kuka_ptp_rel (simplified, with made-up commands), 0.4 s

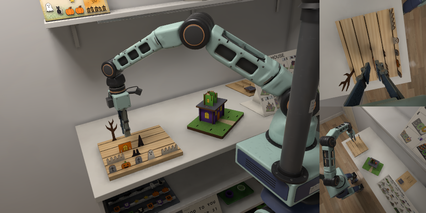R joints -51 49 -10 68 8 64 129, 467 438 119, 0 -1 -100, -100 -3 0, 20. Torso joints 388. Base. Camera -417 626 650, 83 -33 -44, -41 -90 -10

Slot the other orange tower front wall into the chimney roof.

PTP_REL {A1 -1.00, A2 3.22, A3 -0.23, A4 -2.23, A5 0.72, A6 -1.06, A7 3.33}
